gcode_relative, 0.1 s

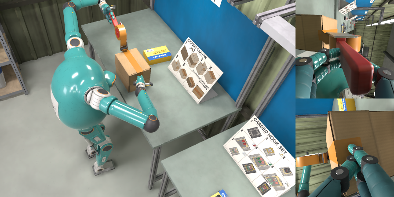R 379 -23 180, 40 85 -34, -15 -31 -94, 0, tips 0 23 142, 12 14 156, -12 18 157. L 372 447 333, 10 -98 -19, 1 -19 98, 16, tips 0 19 146, 12 -14 144, -12 -13 145. Base. Camera -226 -1187 1571, 32 54 -78, 89 -44 6

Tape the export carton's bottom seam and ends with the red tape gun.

T1 M100 (thumb) 0.0 -1.0 1.0
T2 G91 G1 X2.0 Y1.5 Z2.1 A1.7 B0.1 C-0.6 S0.6
